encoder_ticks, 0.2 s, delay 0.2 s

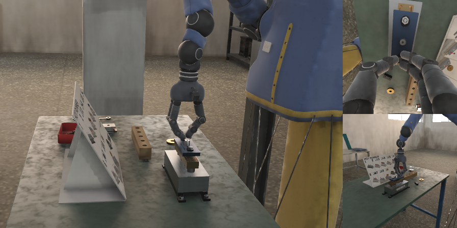R joints 131 -10 -133 109 -32 24 -146, 615 188 156, 0 0 -100, 99 -16 0, 2, tips 0 -14 176, 15 11 178, -15 9 178. Torso joints 726. Base. Camera 1184 1356 604, -39 -88 -29, -92 39 5
3533,1938,538,3283,1681,2325,391,2,0,-14,176,15,11,178,-15,9,178,726,0,0,2048

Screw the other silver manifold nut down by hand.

3493,1969,585,3275,1603,2312,723,0,0,-8,174,15,6,176,-15,5,176,726,0,0,2048
